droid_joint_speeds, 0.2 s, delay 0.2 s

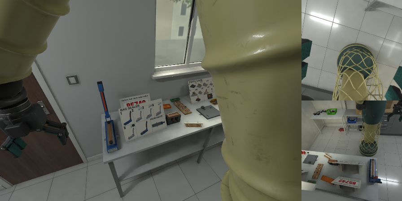R joints 159 -7 50 109 -14 -53 58, 497 210 530, 0 0 -100, 0 -100 0, 112. Torso joints 802. Base. Head -21 33. Camera 135 -33 871, 78 -31 -54, -36 -93 0

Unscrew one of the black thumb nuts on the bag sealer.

[0.00, -0.01, 0.00, -0.01, 0.00, 0.00, 0.00, 0.00, 0.000, 0.039, -0.001, -0.14, 0.00, 0.00]
